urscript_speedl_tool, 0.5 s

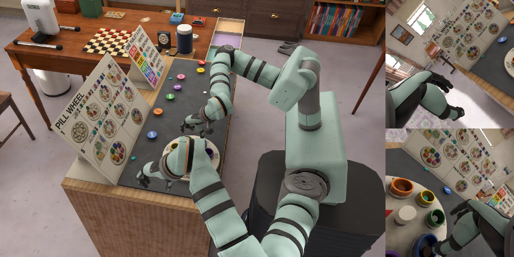R 5 826 774, -1 100 0, -88 -1 48, 48, tips 13 -2 104, 12 81 105, 6 36 62. L -89 672 444, 1 100 0, 96 0 -29, 45, tips 13 -11 105, 18 -69 106, 3 -68 105. Camera 881, 1 72 70, 100 -1 0

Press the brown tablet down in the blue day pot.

speedl(in_tool([0.008, 0.001, 0.029, 0.00, 0.00, 0.00]), a=5) # right
rq_move(104) # right
set_thumb([0.000, 0.000, 0.000]) # right
set_index([0.000, 0.000, 0.000]) # right
set_middle([0.000, 0.000, 0.000]) # right
speedl(in_tool([0.000, 0.000, 0.000, 0.00, 0.00, 0.00]), a=5) # left
rq_move(111) # left
set_thumb([0.000, 0.000, 0.000]) # left
set_index([0.000, 0.000, 0.000]) # left
set_middle([0.000, 0.000, 0.000]) # left
